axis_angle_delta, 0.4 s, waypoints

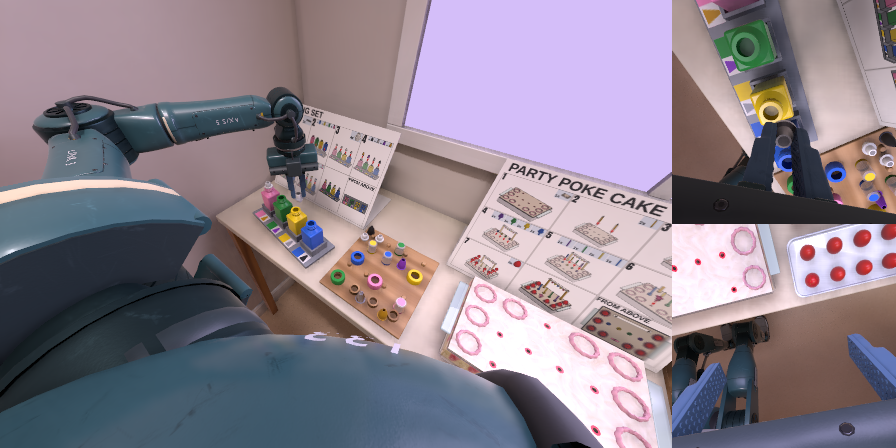R 300 -361 293, 0 0 -100, 0 -100 0, 110. L 401 417 167, 0 -1 -100, 76 -65 1, 15. Base. Head 38 46. Camera 93 50 534, 55 43 -72, 62 -79 0

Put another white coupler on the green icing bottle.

right position: 0.0 0.0 0.0
left position: -0.1 7.6 -0.1; rotation: 0.97 0.19 0.13 0.3; gripper: 1.0
base: 0.0 0.0 0.0
head: -0.1 0.0
